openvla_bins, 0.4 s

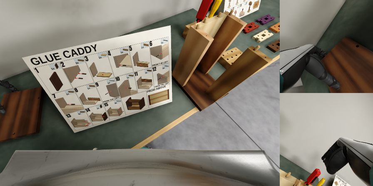R 299 -326 306, -27 -16 95, -32 -92 -24, 0, tips 21 44 80, 18 46 124, 6 44 74. L -557 28 519, 4 62 78, 21 76 -62, 96, tips 15 12 123, 21 -97 126, 4 -107 126. Base. Head 0 62. Camera 1299, 0 -47 -88

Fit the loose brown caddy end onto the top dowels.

128 128 128 128 128 128 0 128 128 128 128 128 128 128 128 128 128 149 117 127 118 110 255 128 128 128 128 128 128 128 128 128 128 128 128 128 128
